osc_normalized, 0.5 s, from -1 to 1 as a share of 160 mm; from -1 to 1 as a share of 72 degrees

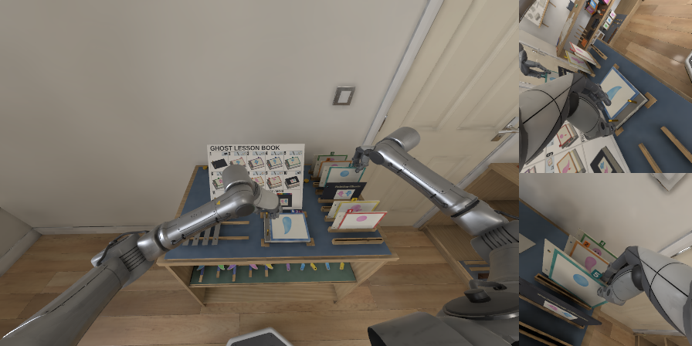R 628 -566 969, 0 0 -100, 98 -18 0, 0, tips 17 41 134, 25 57 135, 6 56 134, -11 55 132. L 517 -119 914, 31 4 -95, 26 96 13, 36, tips 14 -25 134, 26 -77 136, 7 -77 135, -11 -43 71. Base. Head -12 41. Camera 138 -20 1469, 73 -15 -67, -20 -98 0

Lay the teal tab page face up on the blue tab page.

[0.001, -0.004, 0.278, 0.000, 0.000, 0.000, 1.00, 0.000, 0.000, 0.000, 0.000, 0.000, 0.000, 0.000, 0.000, 0.000, 0.000, 0.000, 0.000, -0.006, 0.081, 0.088, 0.060, -0.230, -0.093, 0.30, 0.000, 0.000, 0.000, 0.000, 0.000, 0.000, 0.000, 0.000, 0.000, 0.000, 0.000, 0.000, 0.000, 0.000, 0.000, 0.000, 0.000]
